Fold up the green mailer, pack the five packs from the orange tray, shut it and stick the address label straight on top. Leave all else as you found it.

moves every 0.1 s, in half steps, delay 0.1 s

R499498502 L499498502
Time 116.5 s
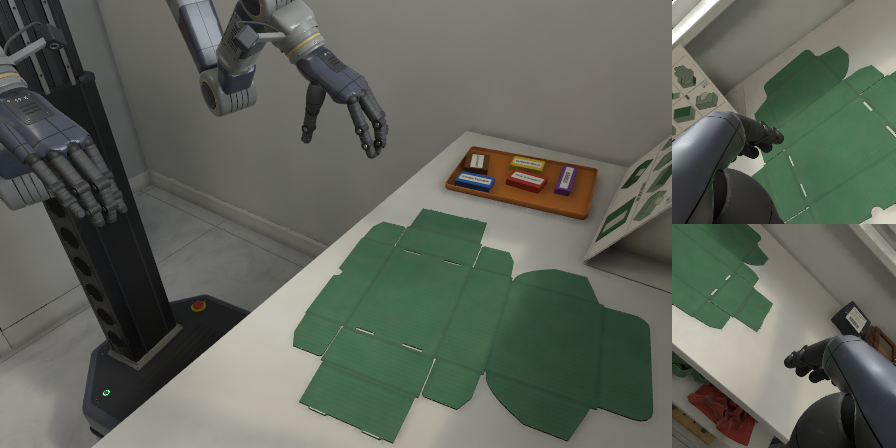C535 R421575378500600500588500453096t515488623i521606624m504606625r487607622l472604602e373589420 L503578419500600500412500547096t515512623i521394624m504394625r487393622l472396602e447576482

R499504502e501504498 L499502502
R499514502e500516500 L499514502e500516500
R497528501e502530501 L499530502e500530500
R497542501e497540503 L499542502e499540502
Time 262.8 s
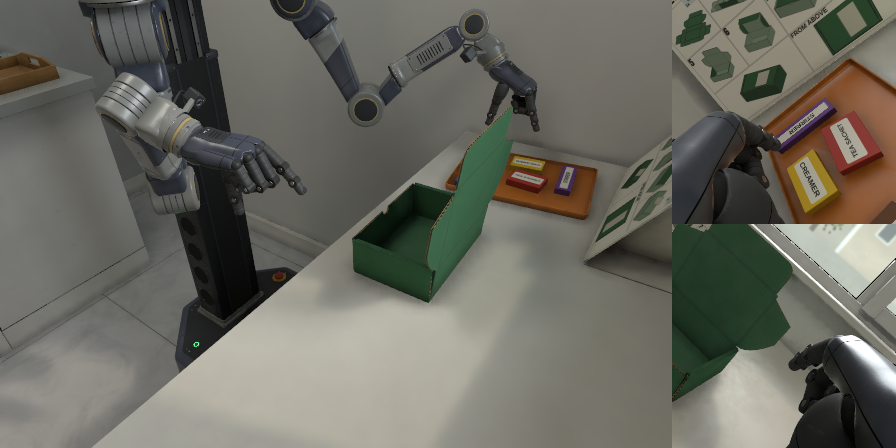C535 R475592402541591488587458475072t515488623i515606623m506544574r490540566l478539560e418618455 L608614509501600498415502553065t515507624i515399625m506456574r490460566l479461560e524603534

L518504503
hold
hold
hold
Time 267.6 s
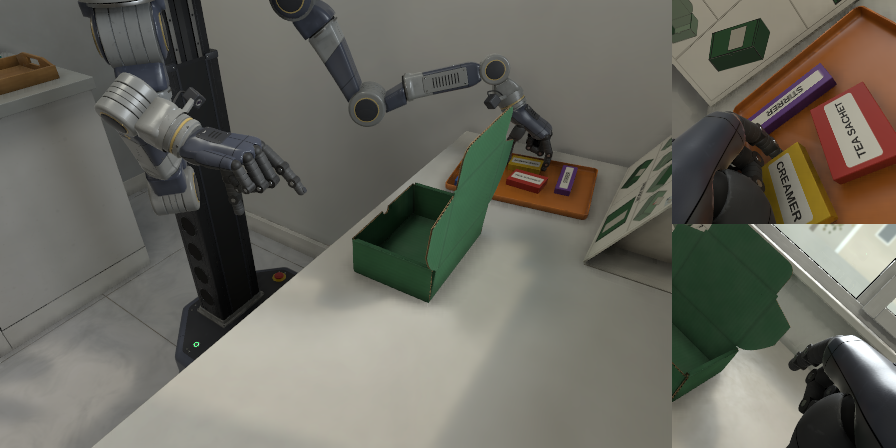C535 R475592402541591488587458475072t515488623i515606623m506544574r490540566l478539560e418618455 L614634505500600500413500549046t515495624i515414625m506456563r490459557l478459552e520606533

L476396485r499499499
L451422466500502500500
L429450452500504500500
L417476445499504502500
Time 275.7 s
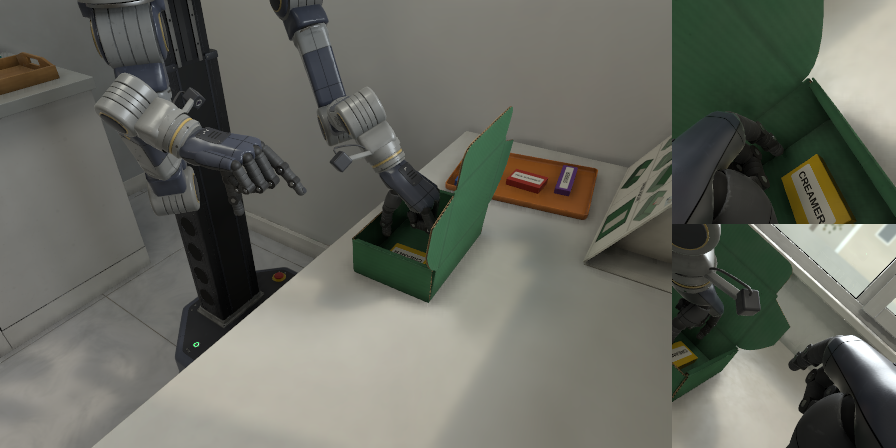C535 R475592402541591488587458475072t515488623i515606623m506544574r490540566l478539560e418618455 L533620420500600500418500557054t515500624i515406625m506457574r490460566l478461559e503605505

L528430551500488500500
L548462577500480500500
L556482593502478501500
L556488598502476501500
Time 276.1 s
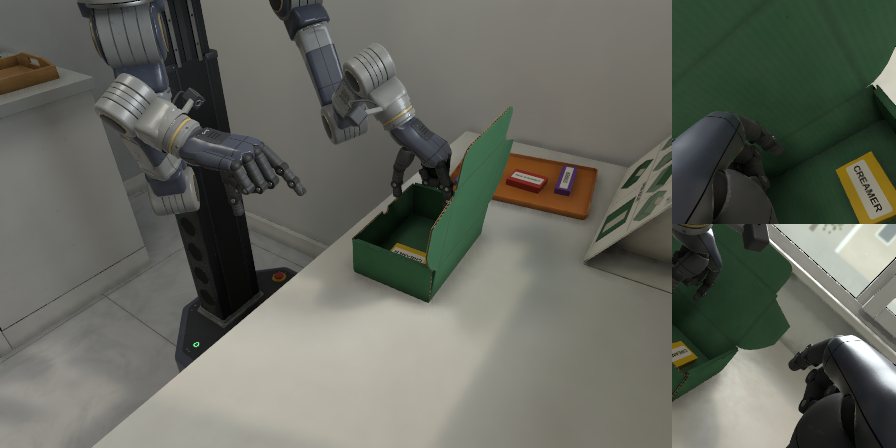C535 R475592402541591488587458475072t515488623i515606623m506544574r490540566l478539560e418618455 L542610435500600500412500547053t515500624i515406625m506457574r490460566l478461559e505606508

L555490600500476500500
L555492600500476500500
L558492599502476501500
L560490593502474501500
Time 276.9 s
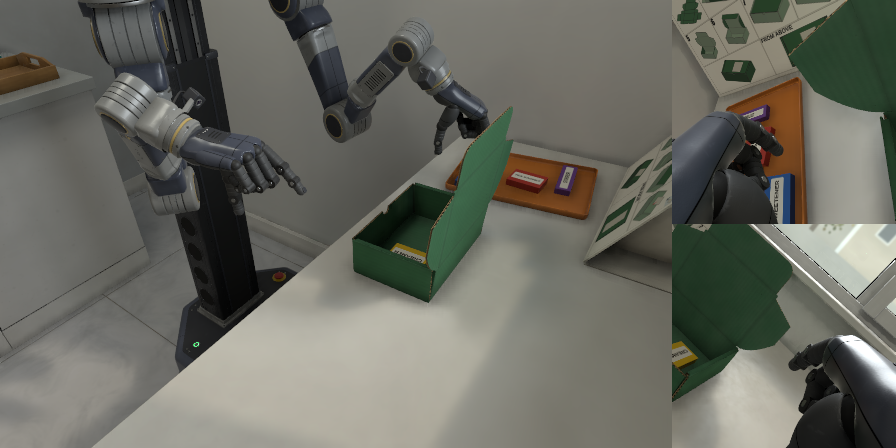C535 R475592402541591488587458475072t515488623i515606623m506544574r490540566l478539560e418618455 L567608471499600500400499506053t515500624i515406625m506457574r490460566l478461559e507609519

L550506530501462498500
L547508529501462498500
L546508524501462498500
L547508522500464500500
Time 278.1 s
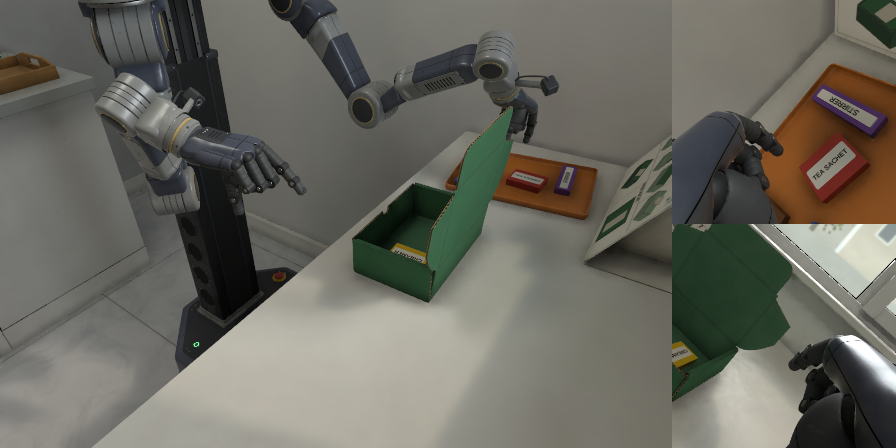C535 R475592402541591488587458475072t515488623i515606623m506544574r490540566l478539560e418618455 L599614485499600500430499428053t515500624i515406625m506457574r490460566l478461559e523595509

L525506513501480498500
hold
L497498501500498500500
hold
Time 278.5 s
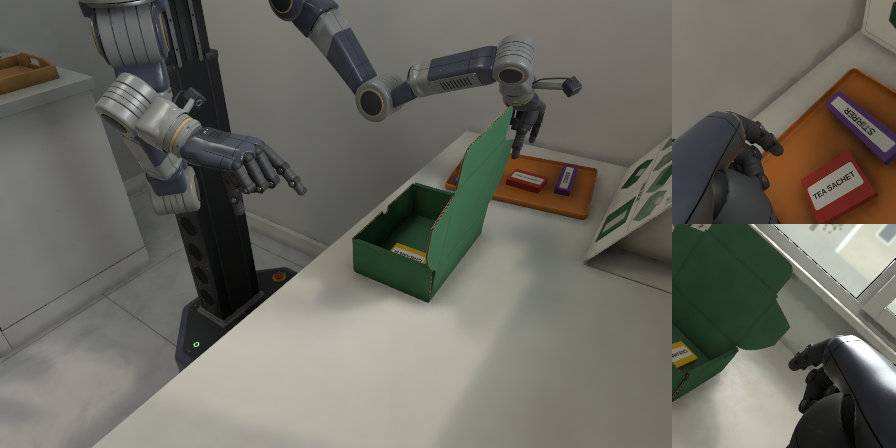C535 R475592402541591488587458475072t515488623i515606623m506544574r490540566l478539560e418618455 L603615486500600500438500422053t515500624i515406625m506457574r490460566l478461559e526592507

hold
hold
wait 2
L516540504
L531580504
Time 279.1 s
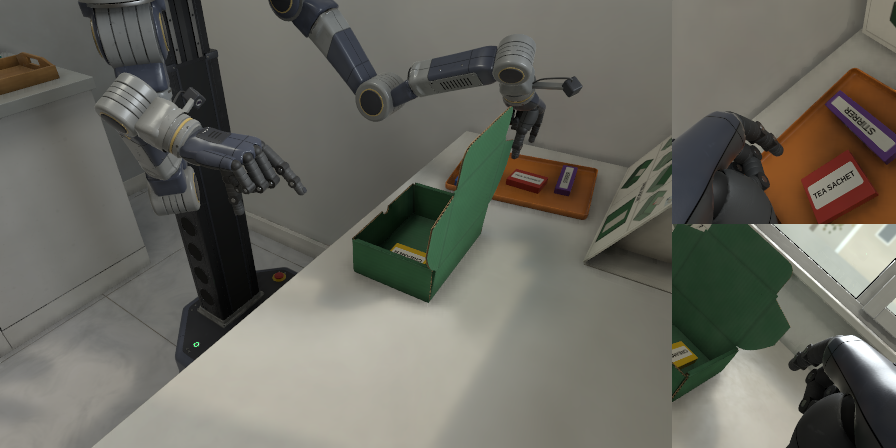C535 R475592402541591488587458475072t515488623i515606623m506544574r490540566l478539560e418618455 L604618486500600500437500422053t515500624i515406625m506457574r490460566l478461559e526592508

L526586505
L516568503
L506552502
L499538502
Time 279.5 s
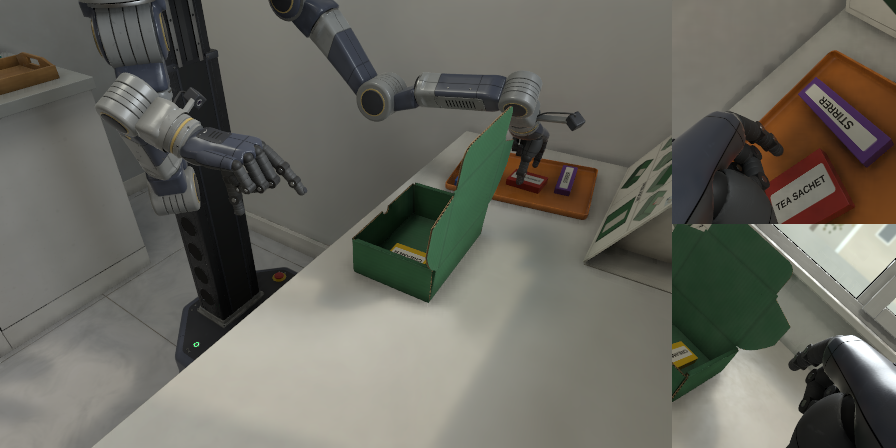C535 R475592402541591488587458475072t515488623i515606623m506544574r490540566l478539560e418618455 L608634487499600500438500422053t515500624i515406625m506457574r490460566l478461559e526593509

L497520501
hold
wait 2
Lt500494500i500506500
hold
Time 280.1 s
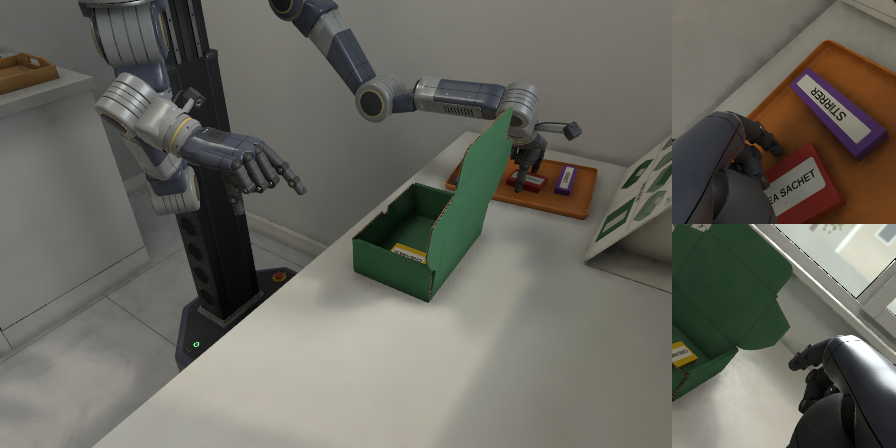C535 R475592402541591488587458475072t515488623i515606623m506544574r490540566l478539560e418618455 L608636487500600500438500422052t515499624i515407625m506457574r490460566l478461559e525593509

Li500506500
Lt500494500i500506500
Lt500494500i500506500
Li500506500
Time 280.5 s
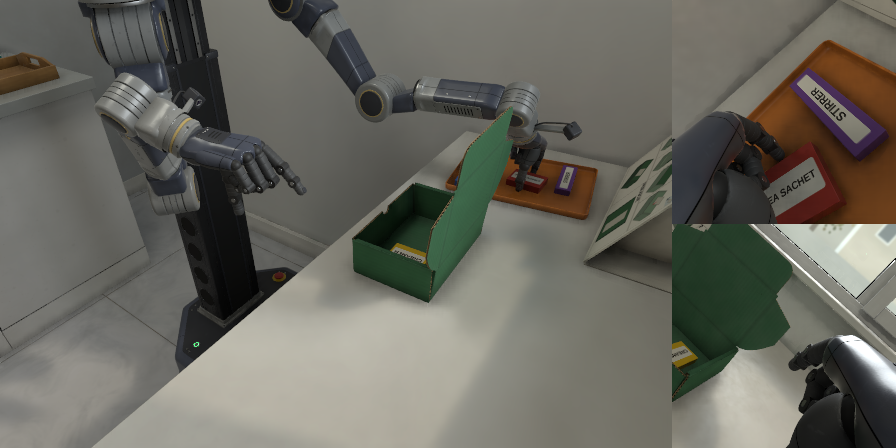C535 R475592402541591488587458475072t515488623i515606623m506544574r490540566l478539560e418618455 L608636487500600500438500422044t515493624i515413625m506457574r490460566l478461559e525593509

Lt500495500i500506500
Lt500495500i500506500
Li500506500
Lt500501500i500501500
Lt501495500i501506500m500500499r500499499
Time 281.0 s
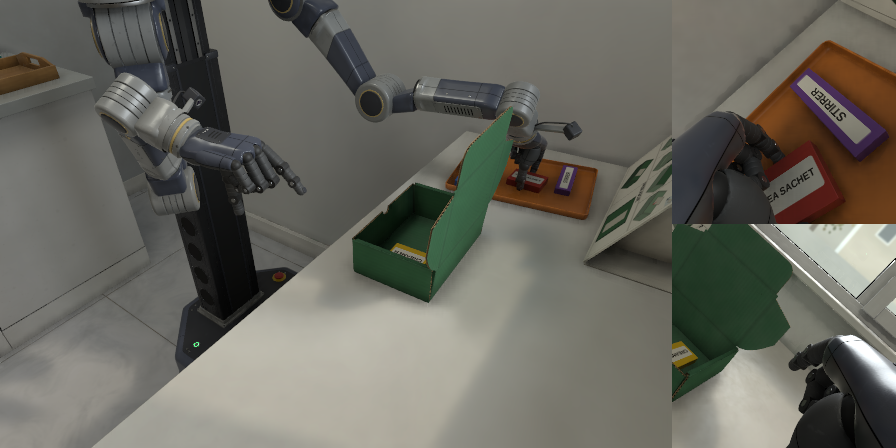C535 R475592402541591488587458475072t515488623i515606623m506544574r490540566l478539560e418618455 L608636487500600500438500422037t515489624i515418625m506457574r490460566l478461559e525593509

Lt501488499i501512499m500500497r500500497l501499497
Lt501483498i501516498
Lm500500497r500500497
Lt501483498i502518498m500500497r500500497l501500498
Lm500500497l500500498
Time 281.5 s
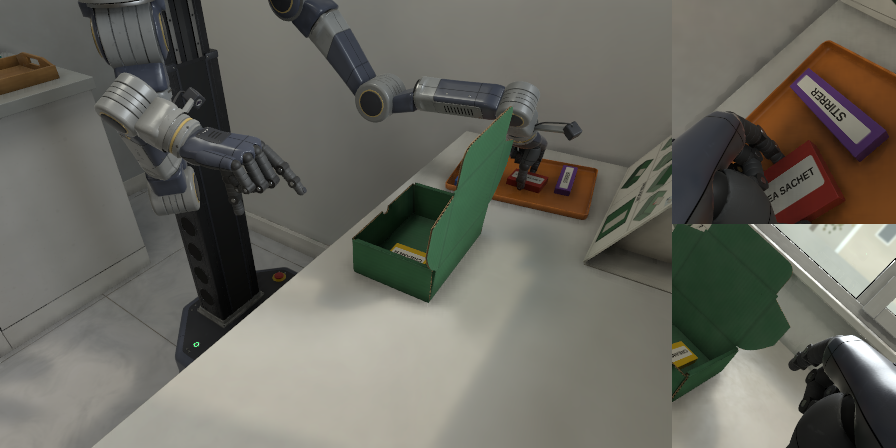C535 R475592402541591488587458475072t515488623i515606623m506544574r490540566l478539560e418618455 L608636487500600500438500422034t515487624i515420625m506457570r490460562l479460556e525593509

Lm500500497r500500497l500500498
Lm500500497r500500497l500500498
hold
Lm500500497r500499497l500499498
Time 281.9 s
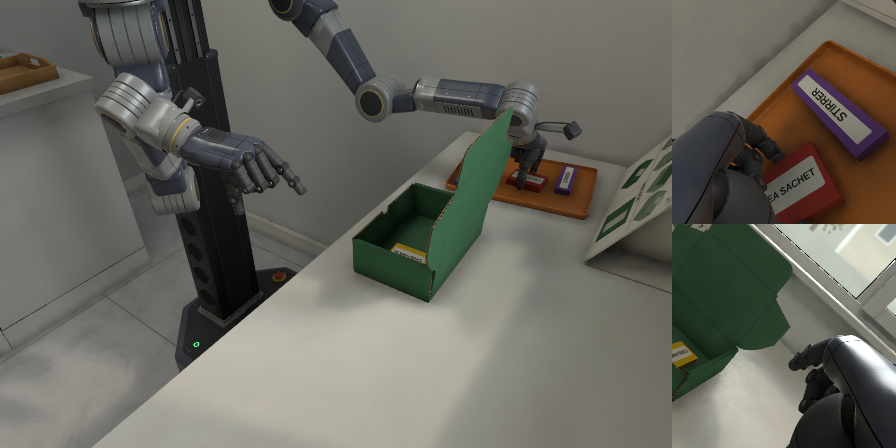C535 R475592402541591488587458475072t515488623i515606623m506544574r490540566l478539560e418618455 L608636487500600500438500422034t515487624i515420625m506456566r490460559l479460553e525593509

hold
hold
Lm500499498r500499499l500499499
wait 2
L498472499m500499499r500499499
L496428498
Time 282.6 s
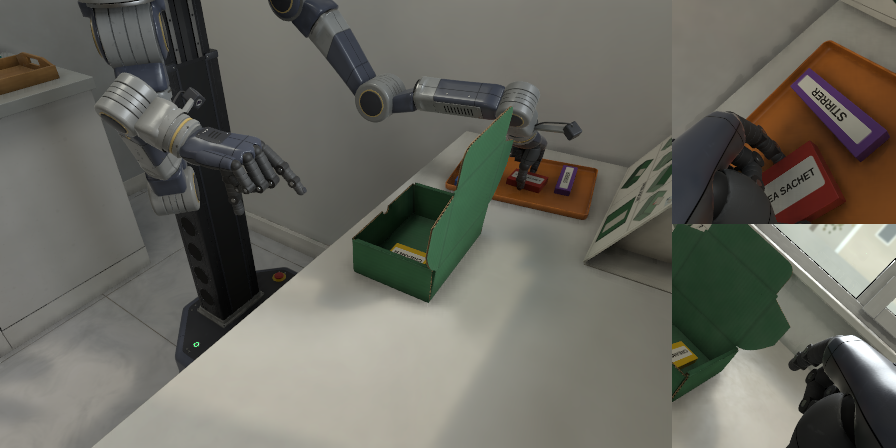C535 R475592402541591488587458475072t515488623i515606623m506544574r490540566l478539560e418618455 L608636487500600501438500422035t515487624i515420625m506455563r490459557l478458551e526593509

L492394499498504499500
L482390497500512500500e511490500
L468412493500522500500
L455446487500530500500
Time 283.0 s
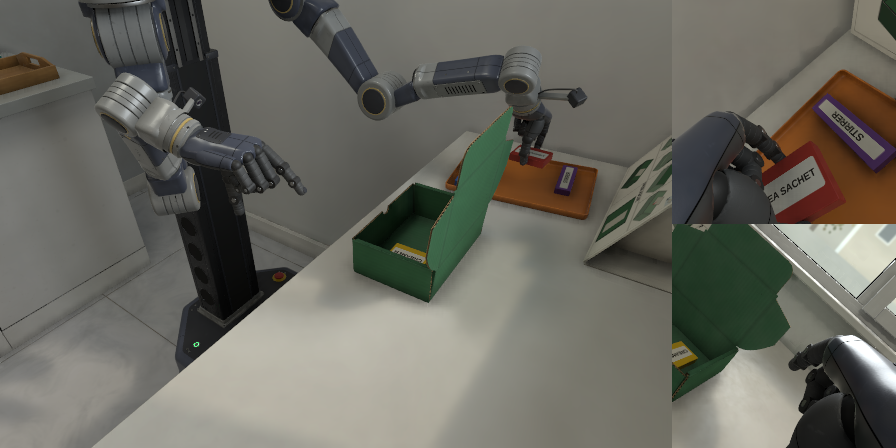C535 R475592402541591488587458475072t515488623i515606623m506544574r490540566l478539560e418618454 L606615486500600500433500426035t515487624i516420625m506455563r490458556l478458551e527592509

L447476482502536501500
L444490483502538501500
L444494483499538502500
L444494483499536502500
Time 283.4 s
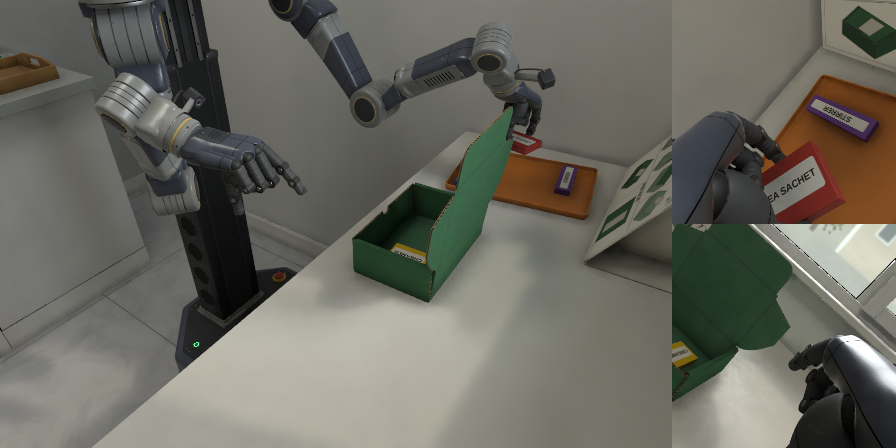C535 R475592402541591488587458475072t515488623i515606623m506544574r490540566l478539560e418618454 L594610482500600500415500447035t515487624i516420625m506455563r490458556l478458551e520600512

L444496483500536500500
L444498483500538500500
L444496483500538500500
L445496481500538500500
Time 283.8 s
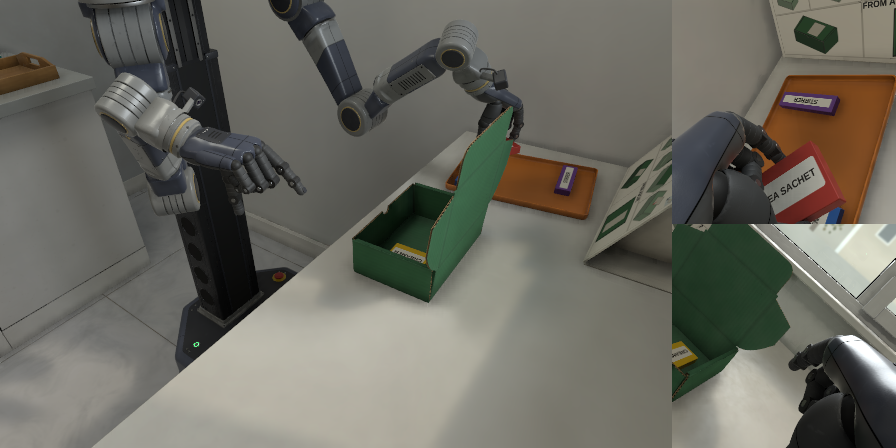C535 R475592402541591488587458475072t515488623i515606623m506544574r490540566l478539560e418618454 L582609478500600500404500472035t515487624i516420625m506455563r490458556l478458551e513606516

L446496479499536502500
L446496475499536502500
L443498469500538500500
L444502463500538500500
